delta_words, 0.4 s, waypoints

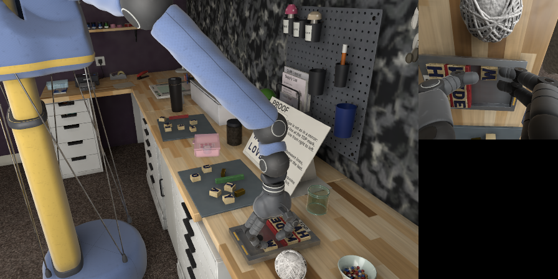R 156 680 759, 0 100 0, -95 0 -32, 36, tips 0 -30 159, 15 29 160, -15 29 160. Base. Camera 1460, -2 41 91, 100 4 0

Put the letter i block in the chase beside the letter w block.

R left 18 up 41 away 64 ccw 2 open 5t500497500i500502500m500502500 B500500500
